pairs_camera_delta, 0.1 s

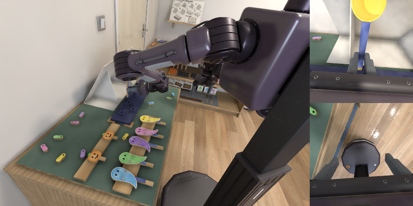R 284 -61 965, -11 82 57, 94 -10 33, 110. L -154 -86 943, -95 6 31, 23 -54 81, 13. Base. Camera 1383, 11 -81 -57

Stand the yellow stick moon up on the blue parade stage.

R: position x=+0 y=+0 z=+0 rotation rx=+0.0 ry=+0.0 rz=+0.1 | L: position x=+0 y=+3 z=+1 rotation rx=+0.2 ry=+0.3 rz=-0.1 grip=-13 | base forward=+0 left=+0 turn_left=+0.0
